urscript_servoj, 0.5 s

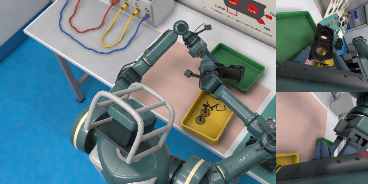R joints 83 31 -79 105 -124 54 -38, 549 21 117, 58 54 -60, 59 23 77, 1. L joints 71 7 -35 50 93 -91 164, 588 -18 129, -13 -83 -54, -71 -30 63, 73. Torso joints 255. Base. Camera -365 -492 1594, 39 39 -83, 54 -83 -14
servoj([1.4522, 0.5398, -1.3869, 1.8383, -2.1641, 0.9370, -0.6600]) # right
rq_move(252) # right
servoj([1.2429, 0.1162, -0.6090, 0.8712, 1.6160, -1.5881, 2.8696]) # left
rq_move(85) # left
set_torso([0.255])
set_base([0.000, 0.000, 0.0000])

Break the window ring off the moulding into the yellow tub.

servoj([1.4616, 0.5241, -1.3817, 1.8174, -2.1560, 0.9375, -0.6695]) # right
rq_move(254) # right
servoj([1.2366, 0.1168, -0.6095, 0.8786, 1.6156, -1.5849, 2.8707]) # left
rq_move(107) # left
